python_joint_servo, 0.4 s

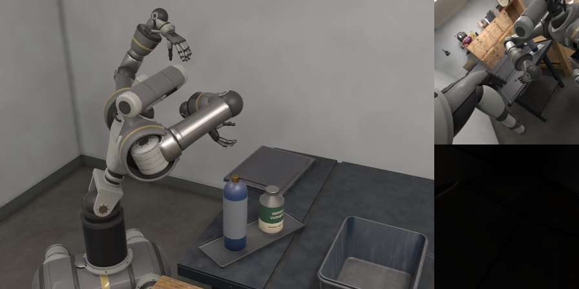R joints 140 -8 -107 109 -105 115 95, 582 58 144, 98 -14 -12, -18 -65 -73, 58, tips 13 4 105, 17 74 106, 4 75 105, -10 75 102, -23 76 92. L joints 127 85 -41 99 139 -104 -25, 444 362 377, 7 -19 -98, -36 91 -21, 81, tips 13 10 103, 18 -89 104, 3 -90 105, -11 -90 102, -24 -88 86. Torso joints 142. Camera -91 -1706 1049, 29 84 -45, 94 -33 -1
right.servo_j([2.442, -0.148, -1.866, 1.899, -1.836, 2.013, 1.666])
right.gripper.move(0.058)
right.move_thumb(0.013, 0.004, 0.105)
right.move_index(0.017, 0.074, 0.106)
right.move_middle(0.004, 0.075, 0.105)
right.move_ring(-0.010, 0.075, 0.102)
right.move_little(-0.023, 0.076, 0.092)
left.servo_j([2.225, 1.477, -0.724, 1.721, 2.420, -1.821, -0.436])
left.gripper.move(0.081)
left.move_thumb(0.013, 0.010, 0.103)
left.move_index(0.018, -0.089, 0.104)
left.move_middle(0.003, -0.090, 0.105)
left.move_ring(-0.011, -0.090, 0.102)
left.move_little(-0.024, -0.088, 0.086)
torso.move(0.142)

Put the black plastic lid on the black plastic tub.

right.servo_j([2.267, -0.179, -1.925, 1.879, -1.937, 2.017, 2.212])
right.gripper.move(0.059)
right.move_index(0.018, 0.075, 0.106)
right.move_ring(-0.010, 0.076, 0.102)
right.move_little(-0.023, 0.077, 0.091)
